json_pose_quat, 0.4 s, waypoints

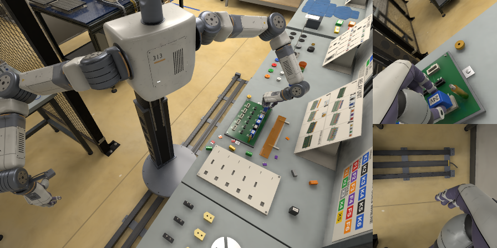R 62 -582 102, -66 24 -71, 67 -24 -71, 96, tips 15 -12 123, 21 106 124, 4 106 125, -13 107 122, -28 104 102. L 302 518 62, -2 -1 -100, 93 35 -2, 8, tips 15 -31 124, 15 -61 126, 6 -45 63, -10 -43 56, -22 -42 51. Base. Camera 672 -330 910, -51 37 -78, 61 79 -2
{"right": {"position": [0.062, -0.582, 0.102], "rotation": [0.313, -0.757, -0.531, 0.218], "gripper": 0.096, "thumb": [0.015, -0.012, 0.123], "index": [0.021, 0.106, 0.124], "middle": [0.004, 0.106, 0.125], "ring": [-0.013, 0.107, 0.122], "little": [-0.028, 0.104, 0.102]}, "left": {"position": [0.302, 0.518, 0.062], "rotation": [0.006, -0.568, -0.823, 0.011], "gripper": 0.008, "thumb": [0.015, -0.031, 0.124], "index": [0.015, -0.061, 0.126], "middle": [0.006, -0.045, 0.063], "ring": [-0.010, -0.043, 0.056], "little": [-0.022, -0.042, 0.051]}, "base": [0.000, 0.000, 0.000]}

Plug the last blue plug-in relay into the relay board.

{"right": {"position": [0.062, -0.583, 0.102]}, "left": {"position": [0.301, 0.517, 0.055], "gripper": 0.000, "thumb": [0.016, -0.045, 0.119], "index": [0.017, -0.047, 0.121], "little": [-0.021, -0.041, 0.051]}, "base": [0.000, 0.000, 0.001]}
